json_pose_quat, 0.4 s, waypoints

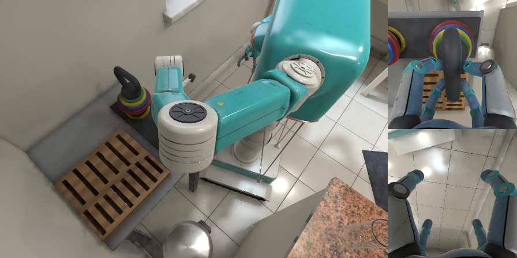R 151 -333 667, 0 0 -100, 53 -85 0, 109, tips 0 -61 123, 61 0 123, 0 62 124, -61 0 123. L 339 299 984, 0 0 -100, -92 -38 0, 32, tips 0 23 122, 24 0 122, 0 -22 122, -23 0 122. Base. Camera 147 685 1670, 14 -45 -88, -94 -33 2
{"right": {"position": [0.151, -0.333, 0.667], "rotation": [0.000, 0.961, 0.276, 0.001], "gripper": 0.109, "thumb": [0.000, -0.061, 0.123], "index": [0.061, 0.000, 0.123], "middle": [0.000, 0.062, 0.124], "ring": [-0.061, 0.000, 0.123]}, "left": {"position": [0.339, 0.299, 0.984], "rotation": [0.002, 0.831, -0.556, 0.000], "gripper": 0.032, "thumb": [0.000, 0.023, 0.122], "index": [0.024, 0.000, 0.122], "middle": [0.000, -0.022, 0.122], "ring": [-0.023, 0.000, 0.122]}, "base": [0.000, 0.000, 0.000]}

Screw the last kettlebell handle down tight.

{"right": {"position": [0.152, -0.333, 0.667], "middle": [0.000, 0.061, 0.124]}, "left": {"position": [0.340, 0.300, 0.985], "rotation": [-0.002, 0.615, -0.789, 0.000], "gripper": 0.017, "thumb": [0.000, 0.018, 0.120], "index": [0.016, 0.001, 0.119], "middle": [-0.001, -0.016, 0.120], "ring": [-0.014, 0.001, 0.118]}}
